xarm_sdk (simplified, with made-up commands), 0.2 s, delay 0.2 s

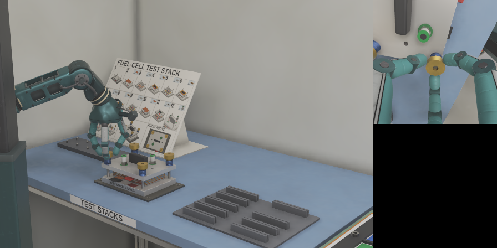R 171 -278 90, 1 0 -100, -52 85 -1, 30, tips 0 -23 151, 20 12 152, -20 12 151. Base. Camera -1459 -525 641, 96 1 -27, 2 -100 0
arm.set_servo_cartesian([170.8, -278.0, 90.4, -179.7, 0.2, -148.5])
arm.set_gripper_position(171)
arm.move_thumb(0.0, -22.8, 151.4)
arm.move_index(20.2, 11.7, 151.7)
arm.move_middle(-20.3, 11.7, 151.5)
base.move(0.0, 0.0, 0.0)

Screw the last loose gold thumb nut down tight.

arm.set_servo_cartesian([170.2, -278.2, 89.3, -179.9, 0.2, -140.8])
arm.set_gripper_position(202)
arm.move_thumb(0.0, -25.6, 151.5)
arm.move_index(22.0, 12.8, 151.7)
arm.move_middle(-22.3, 12.7, 152.0)
base.move(0.1, 0.0, 0.0)
